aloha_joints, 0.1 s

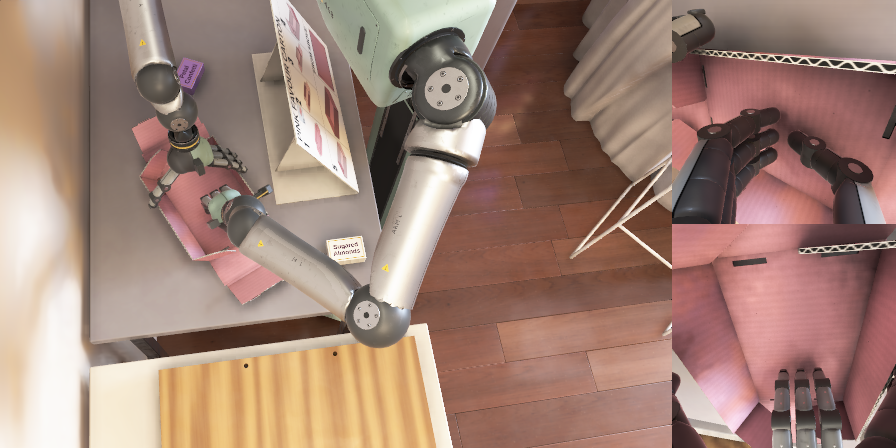R joints 80 24 -106 105 -61 -13 -19, 443 -20 53, 3 19 -98, -99 -12 -5, 126, tips 0 -102 125, 23 103 128, 0 102 129, -23 102 129. L joints 58 44 -92 112 -44 -17 59, 418 42 24, 8 -50 -86, -11 85 -51, 7, tips 0 13 143, 23 -13 147, 0 -12 146, -23 -13 146. Torso joints 813. Base. Camera 534 605 1285, -24 -31 -92, -89 45 8
[1.018, 0.773, -1.610, 1.947, -0.768, -0.299, 1.026, 0.06, 0.000, 0.013, 0.143, 0.023, -0.013, 0.147, 0.000, -0.012, 0.146, -0.023, -0.013, 0.146, 1.401, 0.410, -1.847, 1.829, -1.072, -0.230, -0.339, 1.00, 0.000, -0.102, 0.125, 0.023, 0.103, 0.128, 0.000, 0.102, 0.129, -0.023, 0.102, 0.129, 0.813, 0.000, 0.000, 0.000]

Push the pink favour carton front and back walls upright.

[1.010, 0.771, -1.617, 1.933, -0.764, -0.299, 1.016, 0.23, 0.000, 0.034, 0.149, 0.023, -0.013, 0.146, 0.000, -0.013, 0.147, -0.023, -0.013, 0.146, 1.388, 0.377, -1.843, 1.732, -1.092, -0.118, -0.389, 1.00, 0.000, -0.102, 0.125, 0.023, 0.103, 0.128, 0.000, 0.102, 0.128, -0.023, 0.102, 0.129, 0.812, 0.000, 0.000, 0.000]
